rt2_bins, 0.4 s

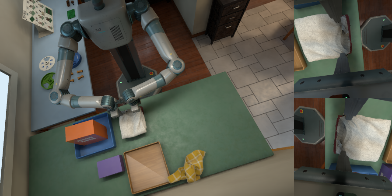R 572 -117 115, 0 0 -100, 100 -1 0, 0. L 573 23 116, 0 0 -100, -100 0 0, 0. Base. Camera 1002 174 1244, -40 -5 -91, 23 96 -16

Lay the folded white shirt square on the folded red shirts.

0 126 129 115 128 128 128 254 126 127 115 128 127 128 255 128 128 128
